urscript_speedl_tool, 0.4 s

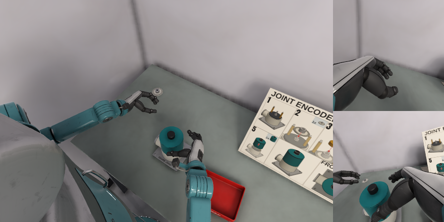R -2 752 387, -59 56 58, 70 0 72, 96, tips 15 -12 123, 21 106 124, 4 106 125. L -106 756 570, 80 60 -5, -7 1 -100, 33, tips 15 -23 124, 24 -71 125, 6 -71 125. Base. Camera 893, -6 81 58, 100 7 0

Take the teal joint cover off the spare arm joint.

speedl(in_tool([0.000, 0.000, 0.000, 0.00, 0.00, 0.00]), a=5) # right
rq_move(0) # right
set_thumb([0.000, 0.000, 0.000]) # right
set_index([0.000, 0.000, 0.000]) # right
set_middle([0.000, 0.000, 0.000]) # right
speedl(in_tool([-0.012, 0.005, 0.008, -0.04, -0.01, 0.00]), a=5) # left
rq_move(166) # left
set_thumb([0.000, 0.000, 0.000]) # left
set_index([0.000, 0.000, 0.000]) # left
set_middle([0.000, 0.000, 0.000]) # left
set_base([0.000, 0.000, 0.000])
